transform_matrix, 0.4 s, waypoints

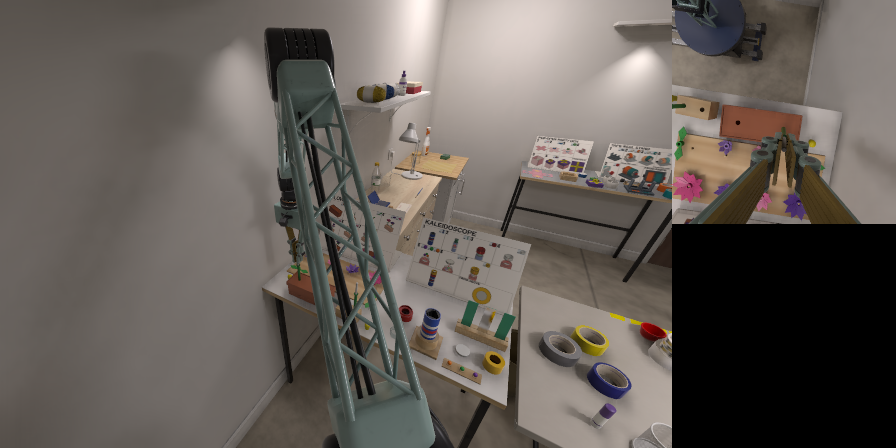R 625 -569 191, -1 1 -100, 100 2 -1, 6. Base. Camera 26 132 884, 44 -74 -51, -86 -51 0
matrix: -0.020 1.000 -0.008 0.625 1.000 0.020 0.010 -0.569 0.010 -0.008 -1.000 0.191; gripper: 0.006
base: 0.000 0.000 0.000

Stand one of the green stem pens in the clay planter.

matrix: -0.020 1.000 -0.008 0.625 1.000 0.020 0.010 -0.569 0.010 -0.008 -1.000 0.190; gripper: 0.021
